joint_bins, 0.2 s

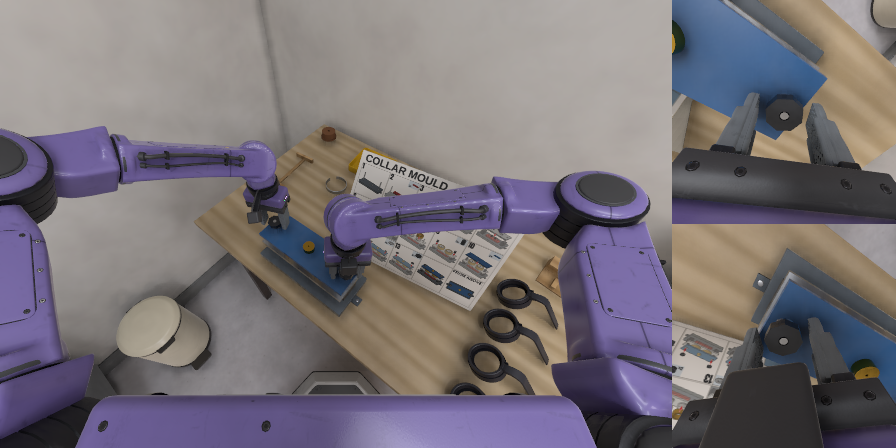R joints 93 26 75 113 -66 -91 -68, 387 -24 939, 0 0 -100, -4 100 0, 50. L joints 114 29 46 92 -48 -70 53, 534 165 941, 0 0 -100, 25 97 0, 50. Torso joints 806. Base. Head 0 55. Camera 123 0 1512, 57 0 -82, 0 -100 0

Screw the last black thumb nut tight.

130 127 125 127 128 132 144 28 123 132 134 128 123 124 113 28 129 128 128 128 128 128
